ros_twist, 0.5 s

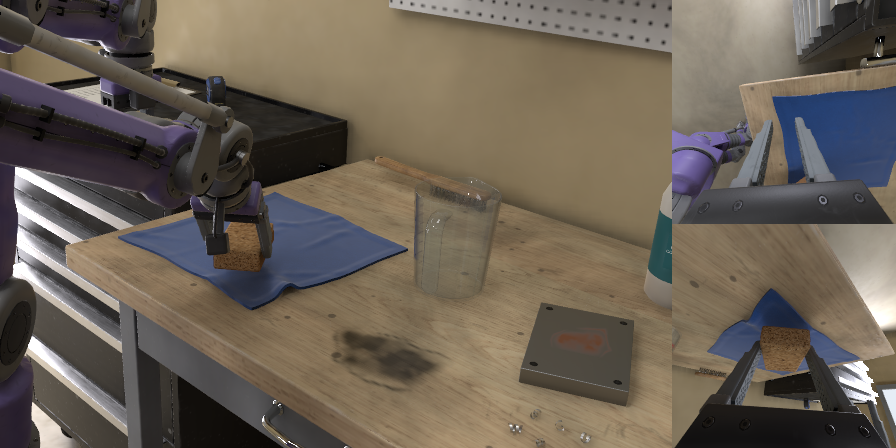R 212 420 71, 7 60 -79, -99 12 0, 61. L 38 594 121, 0 0 -100, 73 68 0, 32. Camera 307 -589 520, 3 93 -38, 100 -2 4

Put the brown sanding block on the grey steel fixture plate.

right_twist: {linear: {x: -0.001, y: -0.004, z: 0.015}, angular: {x: 0.00, y: 0.00, z: 0.00}}
right_gripper: {position: 0.055}
left_twist: {linear: {x: 0.000, y: 0.000, z: 0.000}, angular: {x: 0.00, y: 0.00, z: 0.00}}
left_gripper: {position: 0.032}
